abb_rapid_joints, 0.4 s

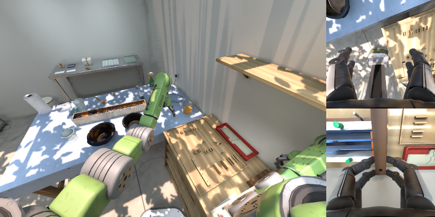R joints 67 23 38 50 123 144 35, 287 -684 181, 0 1 -100, 93 36 0, 20, tips 18 -18 146, 18 18 146, -18 18 146, -18 -18 146. L joints -23 67 -12 63 106 163 -141, 636 -38 293, 0 0 -100, 0 -100 0, 126, tips 18 74 147, 18 -74 147, -18 -74 147, -18 74 147. Torso joints 831. Base. Camera 117 -8 833, 73 -4 -69, -6 -100 0
T_ROB_R: MoveAbsJ [67.2,22.5,38.3,49.7,123.2,144.1,35.0], vmax, fine, tool0;
T_ROB_R: g_MoveTo 19.9;
T_ROB_R: Set_thumb [18.4,-18.0,146.0];
T_ROB_R: Set_index [18.4,17.9,146.3];
T_ROB_R: Set_middle [-18.4,18.0,145.6];
T_ROB_R: Set_ring [-18.4,-18.0,146.1];
T_ROB_L: MoveAbsJ [-22.9,66.8,-11.5,62.7,106.4,163.3,-140.8], vmax, fine, tool0;
T_ROB_L: g_MoveTo 126.1;
T_ROB_L: Set_thumb [18.4,74.0,146.6];
T_ROB_L: Set_index [18.4,-74.1,146.5];
T_ROB_L: Set_middle [-18.4,-74.1,146.5];
T_ROB_L: Set_ring [-18.4,74.1,146.5];
Set_torso [830.9];
Set_base [0.0,0.0,0.0];

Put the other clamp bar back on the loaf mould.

T_ROB_R: MoveAbsJ [72.5,28.2,30.9,47.8,128.9,136.1,35.5], vmax, fine, tool0;
T_ROB_R: g_MoveTo 5.0;
T_ROB_R: Set_thumb [18.4,-1.0,138.5];
T_ROB_R: Set_index [18.4,-8.2,134.1];
T_ROB_R: Set_middle [-18.4,-6.1,134.6];
T_ROB_R: Set_ring [-18.4,7.0,134.6];
T_ROB_L: MoveAbsJ [-22.8,66.9,-11.6,62.6,106.6,163.2,-140.7], vmax, fine, tool0;
